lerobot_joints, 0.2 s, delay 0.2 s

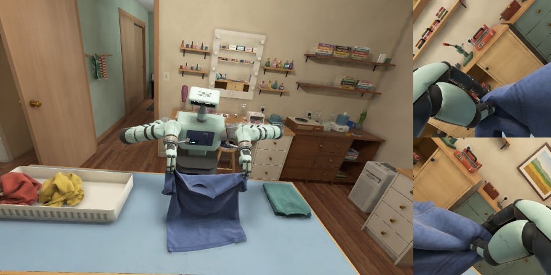R joints 95 60 -47 107 78 -103 94, 642 -150 1050, 37 0 -93, 93 0 37, 0, tips 15 39 102, 18 50 106, 4 45 104. L joints 116 71 -77 108 80 -82 96, 643 168 1049, 37 0 -93, -93 0 -37, 0, tips 15 -38 102, 18 -49 106, 3 -40 103. Torso joints 132. Base. Camera 1306 -98 1514, -91 11 -41, 7 99 11
{"right_j1.pos": 95.2, "right_j2.pos": 60.0, "right_j3.pos": -46.5, "right_j4.pos": 107.1, "right_j5.pos": 78.5, "right_j6.pos": -103.2, "right_j7.pos": 94.0, "right_grip.pos": 0, "right_thumb_x.pos": 14.8, "right_thumb_y.pos": 39.2, "right_thumb_z.pos": 101.9, "right_index_x.pos": 18.3, "right_index_y.pos": 49.5, "right_index_z.pos": 106.2, "right_middle_x.pos": 4.4, "right_middle_y.pos": 44.7, "right_middle_z.pos": 104.1, "left_j1.pos": 115.7, "left_j2.pos": 71.4, "left_j3.pos": -76.7, "left_j4.pos": 108.3, "left_j5.pos": 79.6, "left_j6.pos": -82.1, "left_j7.pos": 95.7, "left_grip.pos": 0, "left_thumb_x.pos": 15.5, "left_thumb_y.pos": -38.1, "left_thumb_z.pos": 102.5, "left_index_x.pos": 18.3, "left_index_y.pos": -48.8, "left_index_z.pos": 105.5, "left_middle_x.pos": 2.7, "left_middle_y.pos": -39.9, "left_middle_z.pos": 102.9, "t1.pos": 131.7, "forward.pos": 0.0, "left.pos": 0.0, "turn_left.pos": 0.0}

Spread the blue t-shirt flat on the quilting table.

{"right_j1.pos": 92.7, "right_j2.pos": 63.7, "right_j3.pos": -48.8, "right_j4.pos": 116.9, "right_j5.pos": 88.2, "right_j6.pos": -108.9, "right_j7.pos": 103.5, "right_grip.pos": 0, "right_thumb_x.pos": 18.3, "right_thumb_y.pos": 69.8, "right_thumb_z.pos": 80.5, "right_index_x.pos": 15.9, "right_index_y.pos": 20.0, "right_index_z.pos": 89.8, "right_middle_x.pos": 4.3, "right_middle_y.pos": 33.9, "right_middle_z.pos": 98.1, "left_j1.pos": 114.3, "left_j2.pos": 74.6, "left_j3.pos": -78.4, "left_j4.pos": 117.7, "left_j5.pos": 86.6, "left_j6.pos": -86.3, "left_j7.pos": 101.4, "left_grip.pos": 0, "left_thumb_x.pos": 18.8, "left_thumb_y.pos": -70.5, "left_thumb_z.pos": 79.6, "left_index_x.pos": 15.7, "left_index_y.pos": -20.7, "left_index_z.pos": 89.5, "left_middle_x.pos": 4.3, "left_middle_y.pos": -31.9, "left_middle_z.pos": 97.7, "t1.pos": 131.7, "forward.pos": 0.0, "left.pos": 0.0, "turn_left.pos": 0.0}
